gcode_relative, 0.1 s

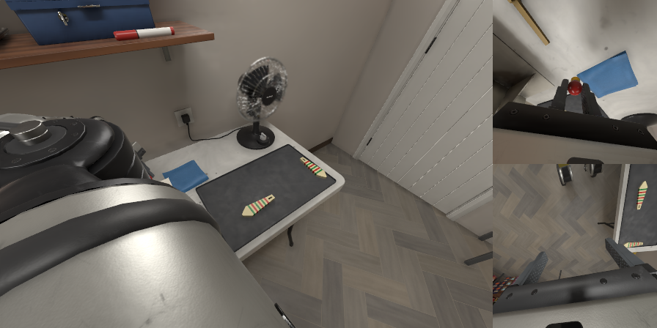R 385 -120 1201, 0 0 -100, 0 100 0, 110. L 92 586 857, 21 -27 -94, 79 61 0, 25. Base. Head 49 46. Camera 93 61 1335, 46 52 -72, 75 -66 0

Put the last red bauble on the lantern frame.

T2 G91 G1 X-22.7 Y-1.3 Z-1.4 A-0.1 B-0.3 C-1.4 S0.0
